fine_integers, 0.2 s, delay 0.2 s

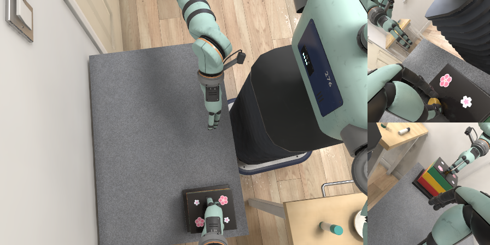R 328 -14 152, 0 0 -100, 21 98 0, 81, tips 12 -10 103, 18 89 104, 3 89 105. L 394 258 136, -3 -5 -100, 18 98 -6, 8, tips 12 -29 104, 17 -49 105, 3 -51 105. Base. Camera 440 169 918, -3 -21 -98, -97 23 -2
32814,-1352,15208,3298,31195,22,8060,1229,-1009,10335,1779,8859,10442,317,8943,10525,39353,25837,13622,-2828,-31034,838,836,1250,-2928,10363,1726,-4948,10536,332,-5101,10457,0,0,0

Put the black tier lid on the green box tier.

32823,-1333,15203,3300,31198,28,8060,1234,-1026,10342,1773,8882,10438,324,8946,10520,39367,25813,13628,-2831,-31028,837,1118,1262,-2776,10383,1759,-5164,10536,301,-5316,10461,6,11,-2
